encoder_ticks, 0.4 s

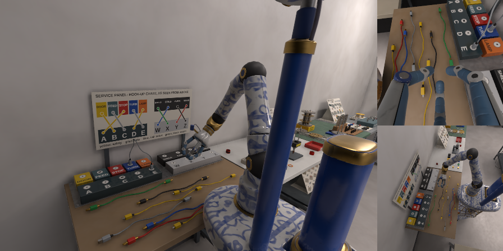R joints 28 24 9 120 47 60 -14, 443 38 166, 7 69 -72, 80 -46 -37, 27, tips 0 -22 147, 19 11 147, -19 11 147. Torso joints 578. Base. Camera -284 596 611, 76 -58 -30, -59 -81 6
2369,2317,2152,3409,2579,2730,1886,27,0,-22,147,19,11,147,-19,11,147,578,0,0,2048

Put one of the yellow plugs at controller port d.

2358,2349,2117,3500,2663,2681,2081,27,0,-22,147,19,10,147,-19,11,146,578,0,0,2048
